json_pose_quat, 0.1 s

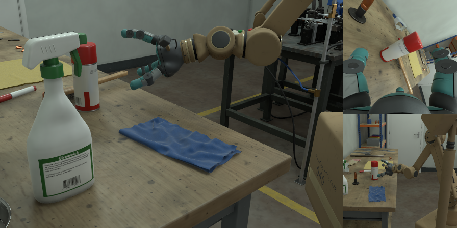R 690 -23 1030, 97 6 -25, 17 -88 44, 133, tips 0 -77 120, 67 39 120, -67 39 120. Camera 529 867 1273, 7 -92 -39, -100 -9 2
{"arm": {"position": [0.690, -0.023, 1.030], "rotation": [0.127, 0.764, 0.208, 0.597], "gripper": 0.133, "thumb": [0.000, -0.077, 0.120], "index": [0.067, 0.039, 0.120], "middle": [-0.067, 0.039, 0.120]}}

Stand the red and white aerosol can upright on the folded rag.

{"arm": {"position": [0.702, -0.025, 1.026], "rotation": [0.103, 0.754, 0.147, 0.632], "gripper": 0.132, "thumb": [0.000, -0.076, 0.120], "index": [0.067, 0.038, 0.120], "middle": [-0.067, 0.038, 0.120]}}
